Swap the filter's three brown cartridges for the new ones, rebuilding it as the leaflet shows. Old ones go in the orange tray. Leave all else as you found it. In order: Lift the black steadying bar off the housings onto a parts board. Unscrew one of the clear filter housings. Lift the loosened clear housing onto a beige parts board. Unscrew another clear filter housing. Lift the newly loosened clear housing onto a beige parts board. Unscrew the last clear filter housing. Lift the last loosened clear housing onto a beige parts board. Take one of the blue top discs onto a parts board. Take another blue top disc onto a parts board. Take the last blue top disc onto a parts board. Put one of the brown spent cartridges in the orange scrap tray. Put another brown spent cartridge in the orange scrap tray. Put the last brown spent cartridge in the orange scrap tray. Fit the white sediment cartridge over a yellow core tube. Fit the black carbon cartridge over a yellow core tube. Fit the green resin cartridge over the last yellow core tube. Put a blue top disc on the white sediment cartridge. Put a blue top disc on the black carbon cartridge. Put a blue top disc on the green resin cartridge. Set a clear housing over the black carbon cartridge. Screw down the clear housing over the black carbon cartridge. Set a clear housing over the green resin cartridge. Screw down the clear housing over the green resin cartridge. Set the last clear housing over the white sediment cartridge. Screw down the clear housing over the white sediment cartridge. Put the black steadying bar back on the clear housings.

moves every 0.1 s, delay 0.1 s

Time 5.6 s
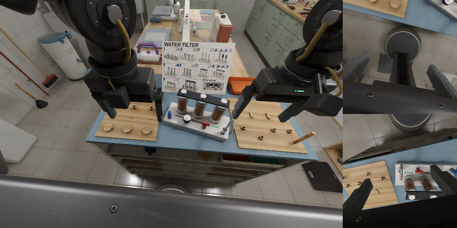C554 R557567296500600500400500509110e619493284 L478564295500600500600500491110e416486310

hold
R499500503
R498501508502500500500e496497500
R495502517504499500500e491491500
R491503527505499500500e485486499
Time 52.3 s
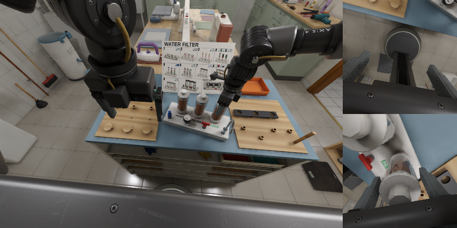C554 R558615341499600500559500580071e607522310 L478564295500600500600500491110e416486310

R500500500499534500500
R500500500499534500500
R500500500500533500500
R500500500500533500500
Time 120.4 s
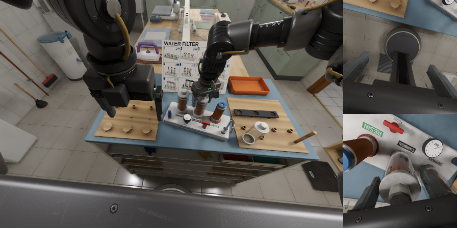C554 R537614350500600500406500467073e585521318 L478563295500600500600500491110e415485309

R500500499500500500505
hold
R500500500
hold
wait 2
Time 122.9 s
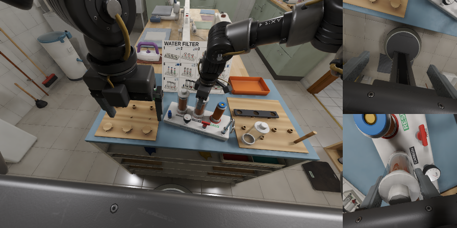C554 R536614350500600500464500407056e582517317 L478563295500600500600500491110e416486309

R501499500501447500500e494489497
R501499501501447500500e494490497
R501499501501447500500e499497499
R501499501501447500500
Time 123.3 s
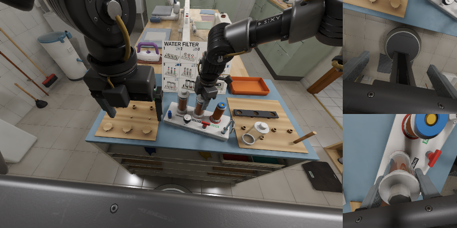C554 R536614349500600500535500406056e580513316 L478564295500600500600500491110e416486310

R501499502501447500500e501500500
R501499502501447500500e501499499
R501499502501447500500e501500499
R501499502501447500500e501499499
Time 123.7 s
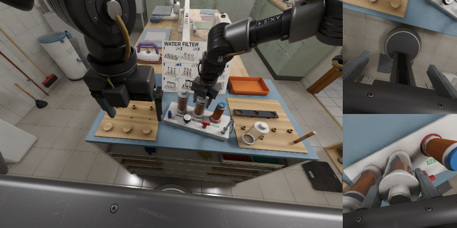C554 R537614349500600500589500453056e580512316 L478563295500600500600500491110e416485310

R500499503501447501500e500497499
R500499503501447501500e502500500
R499499503501447501500e500499500
R499499503501447501500e502501500
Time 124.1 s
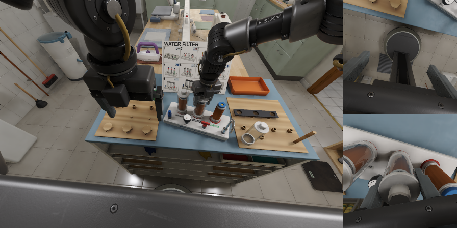C554 R537614349500600500597500524056e579512316 L478563296500600500600500491110e416486310

R499499503501447501500e501500500
R499499502501447501500e502500500
R498499502501447501500e502500500
R498499502500447501500e500499499
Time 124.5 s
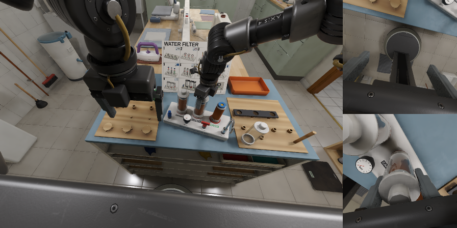C554 R537614349500600500556500583056e579512316 L478564295500600500600500491110e415486309

R498499502500447501500e502502500
R498499502500446501500e501500500
R498499501500447501500e503503501
R497499501500449501500
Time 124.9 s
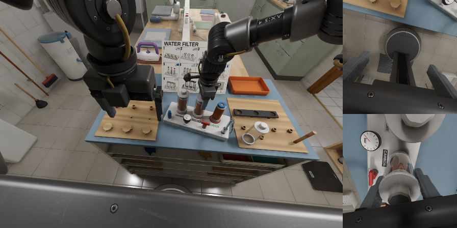C554 R537614350500600500487500599056e579512316 L478563295500600500600500491110e415486309

R498499500500453501500
R498499500500460501500
R498500500500469501500
R498500500500480501500
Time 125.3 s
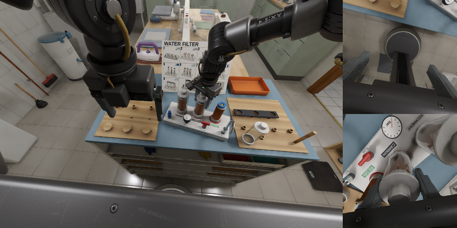C554 R537613350500600500433500574056e579511315 L478563295500600500600500491110e415486309

R498500500500490501500
hold
hold
R498500500500501501514
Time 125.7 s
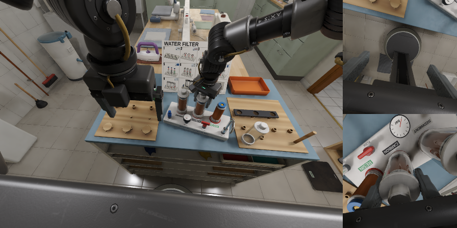C554 R537613350500600500424500565056e578510315 L478563295500600500600500491110e415486309

R498500500500501501512
hold
hold
R500499500500502500500
R500499499500509500500
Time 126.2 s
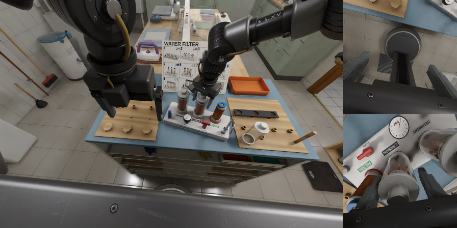C554 R536614350499600500424499565068e578510315 L478563295500600500600500491110e416486309

R500500499500518500500
R501500499500530500500
R501500500500540500500
R500500500500549500500
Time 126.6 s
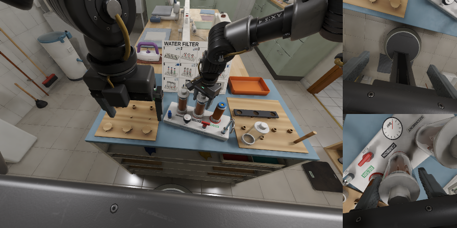C554 R537613350500600500441500581068e579511316 L478563295500600500600500491110e416486309

R500500500500554500500
R500500500500556500500
R500500500500556500500
R500500500500557500500e505510503
